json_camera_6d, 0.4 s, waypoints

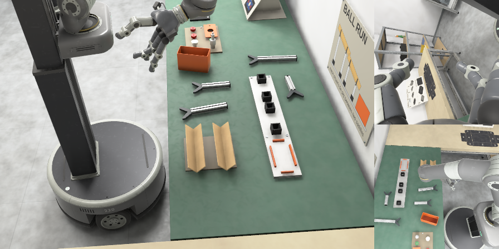R -185 -266 1384, -86 50 12, 36 43 83, 89, tips 0 -60 176, 30 121 160, 0 52 178, -30 121 160. Camera 1068, -5 -71 -70
{"arm": {"position": [-0.185, -0.266, 1.384], "rotation": [-0.363, -0.755, 0.546, 0.363, 0.426, 0.829], "gripper": 0.089, "thumb": [0.000, -0.060, 0.176], "index": [0.030, 0.121, 0.160], "middle": [0.000, 0.052, 0.178], "ring": [-0.030, 0.121, 0.160]}}

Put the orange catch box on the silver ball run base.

{"arm": {"position": [-0.141, -0.302, 1.430], "rotation": [-0.161, -0.640, 0.752, 0.420, 0.645, 0.639], "gripper": 0.089, "thumb": [0.000, -0.058, 0.175], "index": [0.030, 0.125, 0.157], "middle": [0.000, 0.054, 0.178], "ring": [-0.030, 0.125, 0.157]}}
